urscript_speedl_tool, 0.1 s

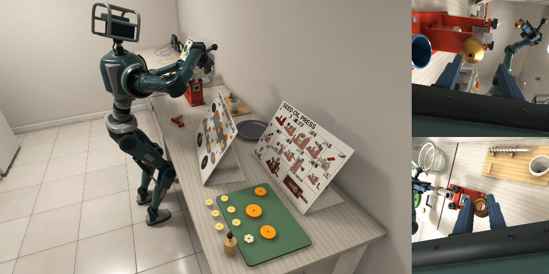R -14 472 1430, 19 72 67, 69 38 -61, 22. L -173 635 1801, 30 10 -95, -10 -99 -13, 57. Base. Camera 785, -3 55 83, 100 5 0

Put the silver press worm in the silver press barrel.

speedl(in_tool([-0.059, -0.083, 0.068, 0.60, -0.14, 0.07]), a=5) # right
rq_move(221) # right
speedl(in_tool([-0.029, 0.125, -0.018, 0.60, -0.08, 0.24]), a=5) # left
rq_move(122) # left
set_base([0.000, 0.000, 0.00])
